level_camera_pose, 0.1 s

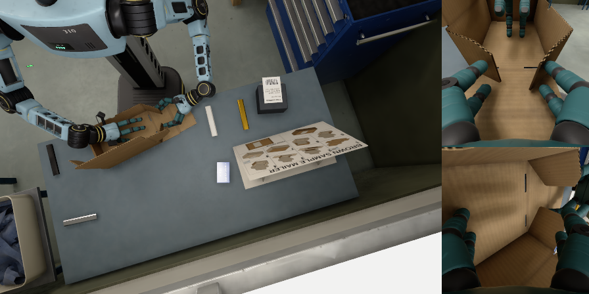R -372 1051 205, 60 76 25, 70 -65 29, 112, tips 19 -66 131, 19 66 131, -19 66 131, -19 -66 131. L -245 1066 270, -84 34 -42, -44 0 90, 71, tips 19 44 131, 19 -43 131, -19 -43 131, -19 43 131. Base. Camera 1110, 0 99 13, 100 0 0
R407763301560576525570435529112t500500500i500500500m500500500r500500500 L439766318416534458456500590071t500500500i500500500m500500500r500500500 B500500500

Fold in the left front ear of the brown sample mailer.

R407764301561575526569434529112t500498499r500499500 L436766313416534458455500590069t500498499
